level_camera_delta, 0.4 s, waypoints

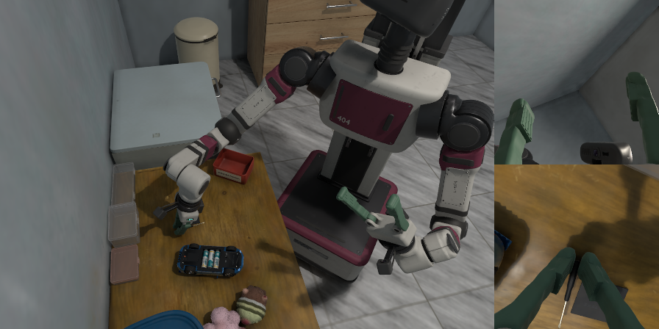R -178 882 496, -29 95 -11, -34 0 94, 6. L 243 526 364, -65 -73 20, 52 -62 -59, 100. Camera 909, 2 76 65, 100 -3 0

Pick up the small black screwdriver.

R515438479501480497501 L500500500
